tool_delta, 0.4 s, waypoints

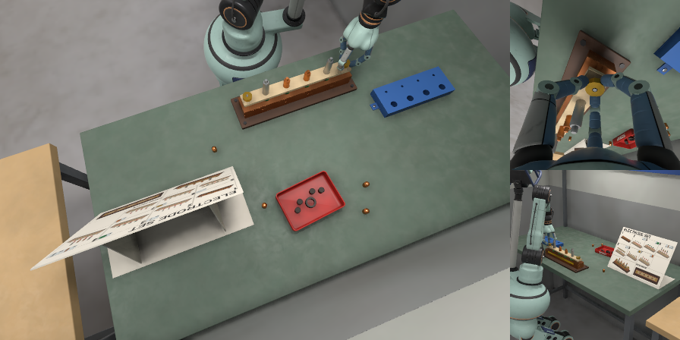R 273 670 572, -10 100 -3, 34 1 -94, 24, tips 0 -20 145, 18 8 145, -18 11 146. Base. Camera 760, -2 95 30, 100 2 0

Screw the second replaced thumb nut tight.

R499500500500500610485t500510495i483497493m516489491 B500500500
